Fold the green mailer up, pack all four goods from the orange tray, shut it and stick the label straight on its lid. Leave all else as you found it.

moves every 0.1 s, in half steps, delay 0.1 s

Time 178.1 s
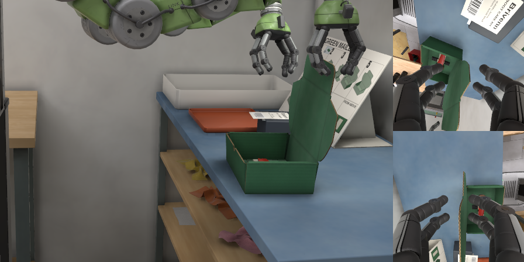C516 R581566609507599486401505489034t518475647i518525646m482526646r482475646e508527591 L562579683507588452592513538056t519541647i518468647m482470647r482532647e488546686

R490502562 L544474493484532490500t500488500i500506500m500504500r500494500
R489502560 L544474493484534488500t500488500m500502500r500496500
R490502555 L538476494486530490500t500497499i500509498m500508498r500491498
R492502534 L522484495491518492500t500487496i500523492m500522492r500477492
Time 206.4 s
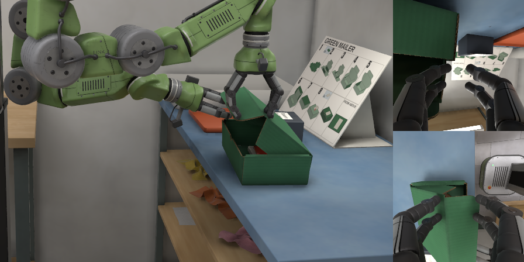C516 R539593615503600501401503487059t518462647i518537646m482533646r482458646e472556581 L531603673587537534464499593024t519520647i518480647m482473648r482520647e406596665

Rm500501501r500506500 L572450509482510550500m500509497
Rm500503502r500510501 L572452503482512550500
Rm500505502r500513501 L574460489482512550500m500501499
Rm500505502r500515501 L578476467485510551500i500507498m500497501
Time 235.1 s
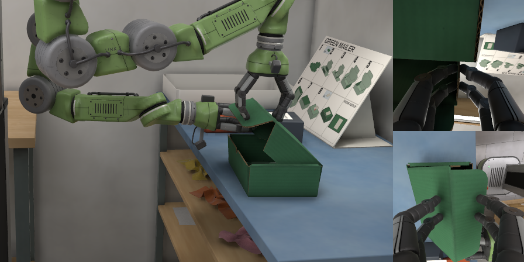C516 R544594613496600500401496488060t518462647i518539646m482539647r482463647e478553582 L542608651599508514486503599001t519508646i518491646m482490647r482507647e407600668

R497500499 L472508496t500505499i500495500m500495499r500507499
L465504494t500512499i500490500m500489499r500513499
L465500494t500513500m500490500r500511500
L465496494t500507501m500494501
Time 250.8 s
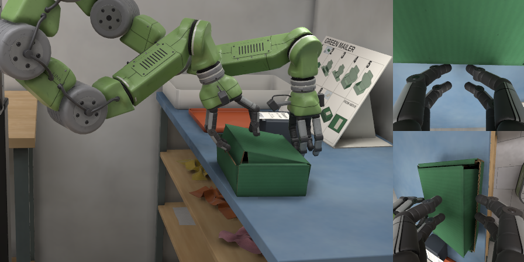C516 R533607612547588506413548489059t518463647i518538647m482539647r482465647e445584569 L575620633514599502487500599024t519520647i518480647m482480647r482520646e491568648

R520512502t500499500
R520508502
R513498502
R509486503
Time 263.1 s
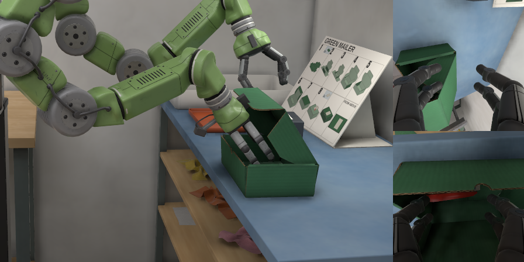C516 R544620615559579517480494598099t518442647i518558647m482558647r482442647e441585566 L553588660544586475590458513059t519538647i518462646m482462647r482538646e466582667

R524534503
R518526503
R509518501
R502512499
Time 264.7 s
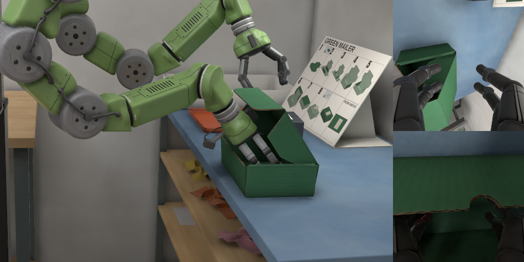C516 R548625620560578517480495598103t519439646i518558647m482558647r482442647e445586569 L553587660544586475590458513059t519538647i518462646m482462647r482538646e466582667

R494504521
R495504518t501507501
R497504511t500503501
Rt499499500
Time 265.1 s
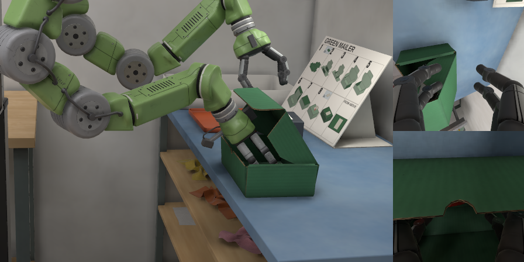C516 R547626624560578517480494598097t520445647i518558647m482558647r482442647e446586570 L554588660544586475590458513059t519538647i518462646m482462647r482538646e466582667

Rt499497500
hold
hold
hold
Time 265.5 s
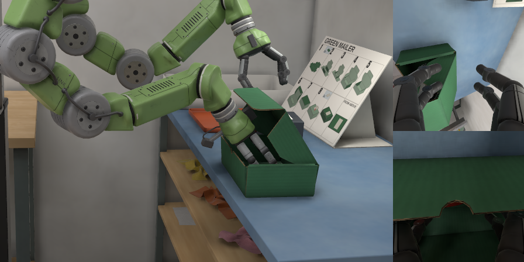C516 R547626624560578518480493598100t519442647i518558647m482558647r482442647e446586570 L553587660544586475590458513059t519538647i518462646m482462647r482538646e466582667

R497484503t500494500i500506500m500506500r500494500
R494474506t500489500i500511500m500511500r500489500
R494480502494504502500t500486500i500515500m500515500r500485500
R496496493487508506500
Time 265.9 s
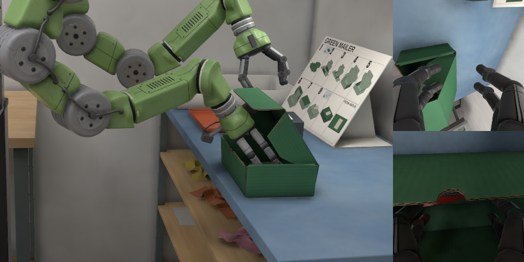C516 R547623625560579516481495598120t519432647i518568647m482568647r482432647e447585570 L553588660544586475590458513059t519538647i518462646m482462647r482538646e466582667

R497500482488508510500t500494500r500494500
R497500471491506511500
R496500466493504513500
R496502466493502513500
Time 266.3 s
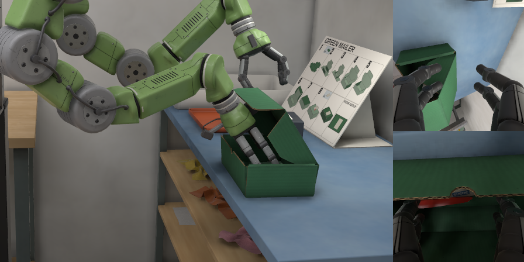C516 R546624620554584508486500599126t519426647i518574647m482574647r482426647e449584572 L554588660544586475590458513059t519538647i518462646m482462647r482538646e466582667

R495510470493502513500
R493520477495502512500
R494524487497502509500
R498522492500500506500
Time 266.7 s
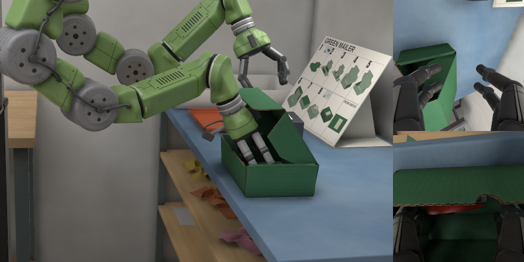C516 R545627615547588504487503599126t519426647i518574647m482574647r482426647e450583572 L553588660544586475590458513059t519538647i518462646m482462647r482538646e466582667

R499514498
R500504500500500500500
hold
R497498499
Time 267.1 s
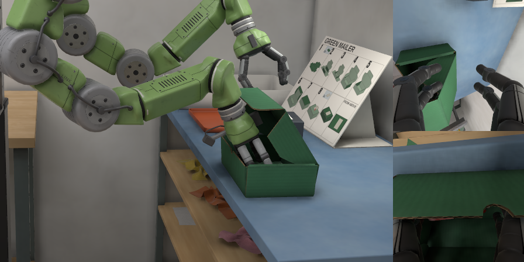C516 R545629615546589504487502599126t519426647i518574647m482574647r482426647e451583572 L553588660544586475590458513059t519538647i518462646m482462647r482538646e466582667

hold
R504498501501500496500
R509500501501500491500
R513500502501500491500
R513498502501502491500
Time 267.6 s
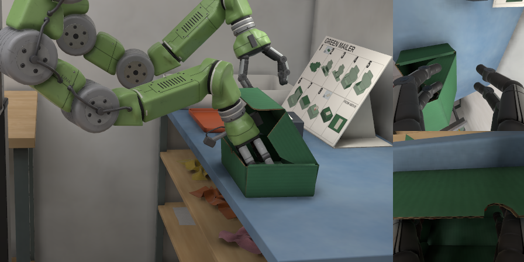C516 R547629615550587505487502599126t519426647i518574647m482574647r482426647e450584572 L553588660544586475590458513059t519538647i518462646m482462647r482538646e466582667

R513498502501502489500
R511498503503502489500
R511498501503502489500
R511498501503500491500
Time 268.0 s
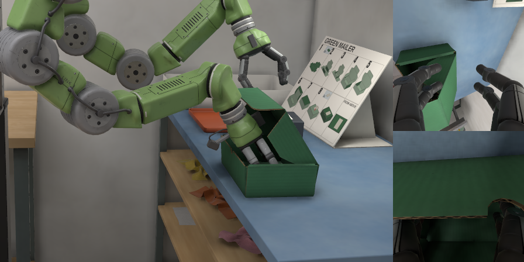C516 R550629616556583505488502599126t519426647i518574647m482574647r482426647e450585572 L553588660544586475590458513059t519538647i518462646m482462647r482538646e466582667

R511496503505500490500
R512494505505500490500
R512496505505500490500
R511496507505500490500
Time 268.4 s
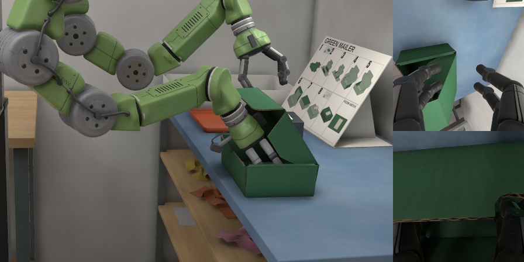C516 R553628617561579508488499599126t519425647i518574647m482574647r482426647e449586571 L553588660544586475590458513059t519538647i518462646m482462647r482538646e466582667

R509496508505500490500
R505496509506500492500
R502498506
R501498502501500497500
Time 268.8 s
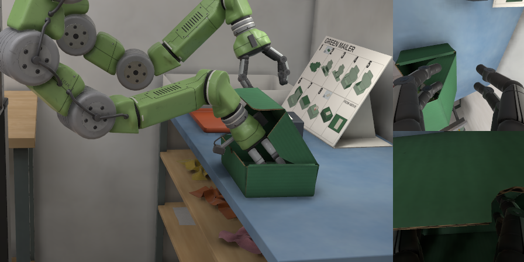C516 R555628618565575510488496599126t519425647i518574647m482574647r482426647e449587571 L553588660544586475590458513059t519538647i518462646m482462647r482538646e466582667

hold
hold
R492494496
R486488496
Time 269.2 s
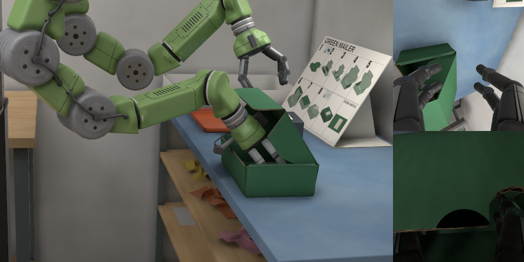C516 R555627618566575510488497599126t519425647i518574647m482574647r482426647e449587571 L554588660544586475590458513059t519538647i518462646m482462647r482538646e466582667

R484484495
R482482495
R470470493499498503500
R458456492
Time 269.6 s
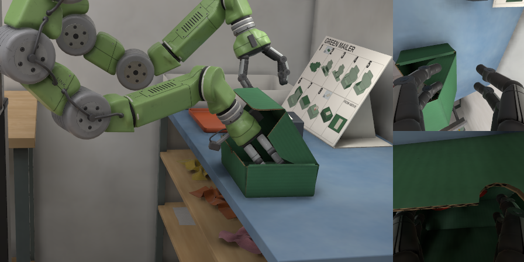C516 R551623617565575510488497599126t519426647i518574647m482574647r482426647e446586569 L553588660544586475590458513059t519538647i518462646m482462647r482538646e466582667

R450448493499496503500
R448448493497496505500
R449448491498496507500
R452448488498498507500
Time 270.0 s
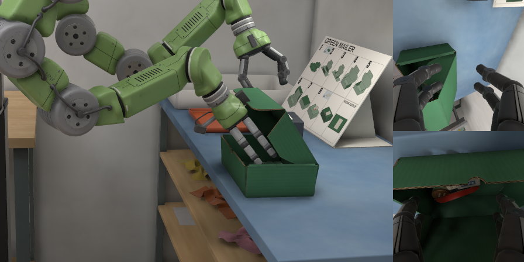C516 R540613615563577511485497599126t519426647i518574647m482574647r482426647e440583565 L553588660544586475590458513059t519538647i518462646m482462647r482538646e466582667

R455450478497498509500
R457452470496496514500
R459454463495496516500
R461458462495496516500
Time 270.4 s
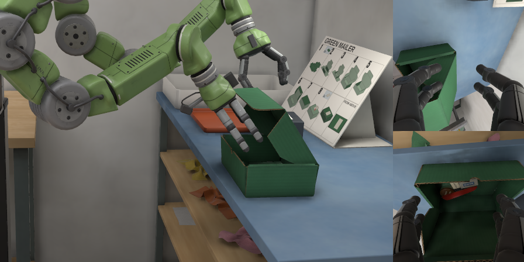C516 R532603610556582511483498599126t519426647i518574647m482574647r482426647e436579563 L553588660544586475590458513059t519538647i518462646m482462647r482538646e466582667

R475472474
hold
R497498499
hold
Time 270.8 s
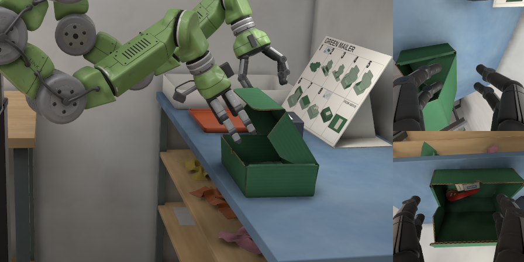C516 R528600607553584510482499598126t519426647i518574647m482574647r482426647e436577562 L553588660544586475590458513059t519538647i518462646m482462647r482538646e466582667

R494492500498498501500t500503500i500497500m500498500r500503500 L499498503t500497500i500503500m500503500r500497500
R475464493487490500500t500509500i500492500m500492500r500508500 L498496515t500492500i500508500m500508500r500492500
R457436488478482496500t500512500i500488500m500489500r500512500 L500494527500498500500t500488500i500512500m500512500r500488500
R464432492475474495500t500510499i500489499m500490499r500511499e505488503 L505494523497490503500t500488500i500512500m500512500r500488500e504494507
